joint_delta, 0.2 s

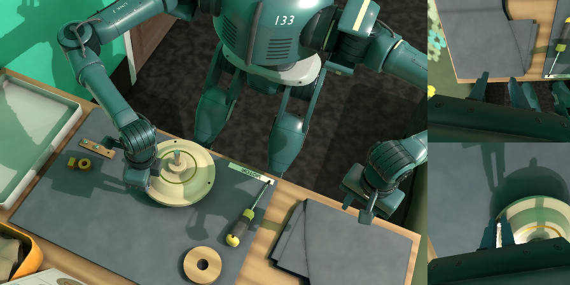R joints 82 30 -88 91 -97 88 -43, 491 -120 75, 0 -1 -100, -97 -24 0, 10. L joints 104 74 -94 110 -83 98 -159, 401 363 191, 0 0 -100, -26 -97 0, 40. Torso joints 328. Base. Camera 938 228 1104, -51 -20 -83, -42 91 4

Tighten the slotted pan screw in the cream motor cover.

R493500508499500504668497 L500500500499500500500500 B500500500
